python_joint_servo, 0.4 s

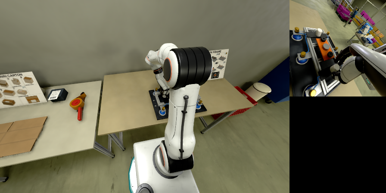R joints 2 19 102 -57 107 112, 497 -118 134, 1 1 -100, -78 -62 -1, 38, tips 21 37 177, 34 96 178, 9 96 178, -14 58 87, -31 57 79. Torso joints 514. Base. Camera 17 142 725, 62 -12 -78, -19 -98 0
arm.servo_j([0.040, 0.338, 1.776, -0.992, 1.868, 1.953])
arm.gripper.move(0.038)
arm.move_thumb(0.021, 0.037, 0.177)
arm.move_index(0.034, 0.096, 0.178)
arm.move_middle(0.009, 0.096, 0.178)
arm.move_ring(-0.014, 0.058, 0.087)
arm.move_little(-0.031, 0.057, 0.079)
torso.move(0.514)
base.move(0.000, 0.000, 0.000)

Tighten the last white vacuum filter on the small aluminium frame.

arm.servo_j([-0.039, 0.068, 2.129, -1.102, 1.329, 1.667])
arm.move_ring(-0.014, 0.056, 0.093)
arm.move_little(-0.030, 0.056, 0.084)
